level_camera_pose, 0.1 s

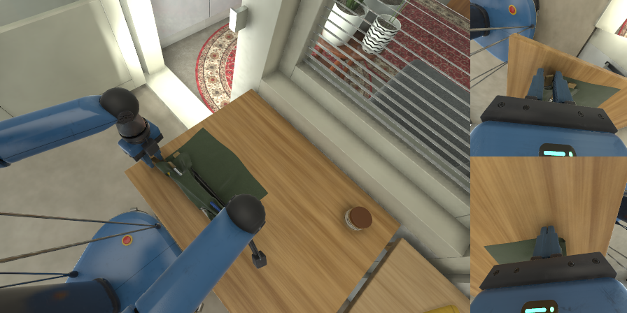R 56 660 99, -2 100 2, -76 0 -65, 2. L -178 646 293, 11 99 -9, 61 0 79, 22. Base. Camera 679, 9 90 43, 100 -9 0
R514665275498600502424500435002 L456661323511599491561500579022 B500500500

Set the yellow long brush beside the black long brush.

R514665275498600502424500435000 L456662323511599491561500579000
